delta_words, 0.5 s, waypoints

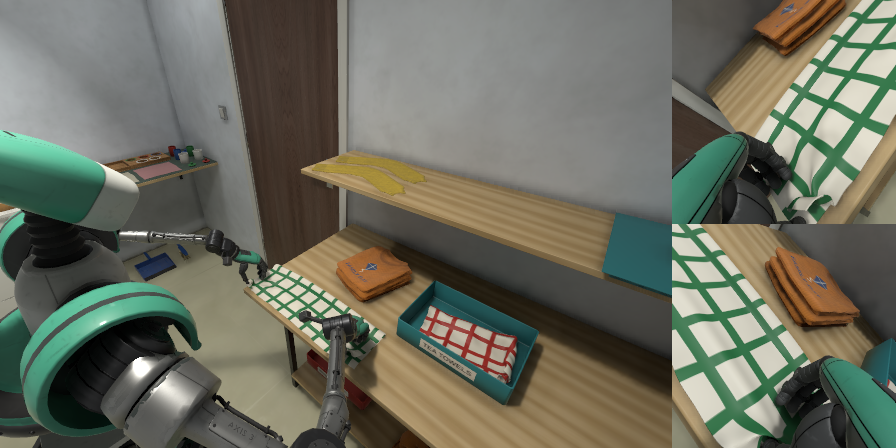R 24 762 591, 0 100 0, 38 0 93, 36, tips 15 21 124, 21 72 125, 4 72 125, -12 73 122, -28 74 109. L -321 764 890, 0 100 -1, -89 -1 -46, 38, tips 16 -20 124, 21 -73 125, 4 -72 125, -12 -70 122, -28 -74 109. Base. Camera 786, -1 51 86, 100 1 0

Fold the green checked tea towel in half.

R left 1 up 3 near 1 tipaway 1 open 1t500500500i500501500m500500500r500500500l500501500 L left 1 up 3 near 1 tipright 1 close 2t500499500i500501500m500500500r500498500l500499500 B500500500
